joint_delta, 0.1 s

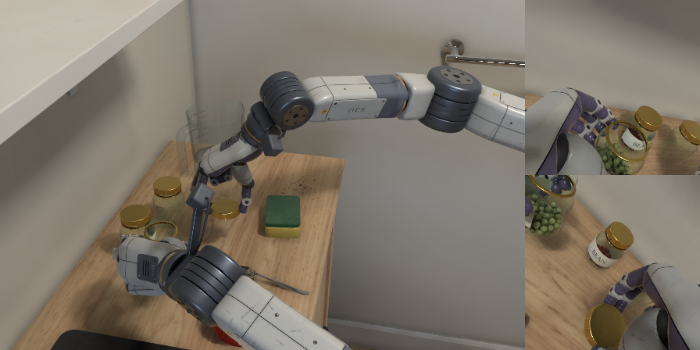R joints 102 13 -91 51 -101 66 -149, 759 -71 82, 0 0 -100, 99 17 0, 43, tips 15 16 124, 23 74 125, 7 74 126, -10 43 56, -22 42 51. L joints 86 25 -70 51 100 -39 44, 812 89 111, 13 -85 -51, -99 -15 -1, 53, tips 15 -12 124, 21 -80 126, 4 -80 126, -12 -75 122, -28 -75 109. Torso joints 455. Camera 508 717 656, 19 -83 -53, -97 -22 0

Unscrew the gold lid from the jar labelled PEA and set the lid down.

R474511487527481472524485t501519497i499490498m500490497r500500500l500500500 L517481434464436569613485t501480497i500510499m500507499r500502500l500500500 T501
